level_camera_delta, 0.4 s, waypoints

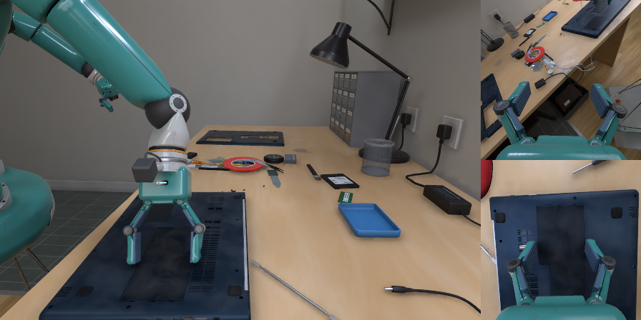R -113 267 372, 2 89 -46, -100 2 0, 79. L -388 104 1004, 70 46 -55, -71 32 -63, 96. Camera 300, 0 29 96, 100 0 0

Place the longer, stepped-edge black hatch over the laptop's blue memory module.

R497501496500500500497 L500500500
